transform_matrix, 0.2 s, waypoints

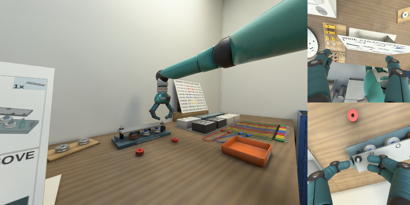R 566 -465 85, 0 0 -100, 34 94 0, 36, tips 0 -27 130, 12 26 130, -12 26 131. L 488 283 377, 0 0 -100, 0 -100 0, 126, tips 0 75 145, 12 -74 147, -12 -74 147. Base. Head -41 2. Camera 175 -60 199, 75 -66 -4, -66 -75 0
right matrix: -0.939 0.344 -0.001 0.566 0.344 0.939 0.001 -0.465 0.002 0.000 -1.000 0.085; gripper: 0.036; thumb: 0.000 -0.027 0.130; index: 0.012 0.026 0.130; middle: -0.012 0.026 0.131
left matrix: 1.000 0.002 -0.001 0.488 0.002 -1.000 0.001 0.283 -0.001 -0.001 -1.000 0.377; gripper: 0.126; thumb: 0.000 0.075 0.145; index: 0.012 -0.074 0.147; middle: -0.012 -0.074 0.147
base: 0.000 0.000 0.000
head: -0.721 0.037

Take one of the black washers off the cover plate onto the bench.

right matrix: -0.926 0.377 0.005 0.569 0.377 0.926 -0.006 -0.467 -0.007 -0.004 -1.000 0.085; thumb: 0.000 -0.028 0.129
left matrix: 1.000 0.001 0.000 0.488 0.001 -1.000 0.000 0.284 0.000 0.000 -1.000 0.377
base: 0.000 -0.001 0.000
head: -0.720 0.037
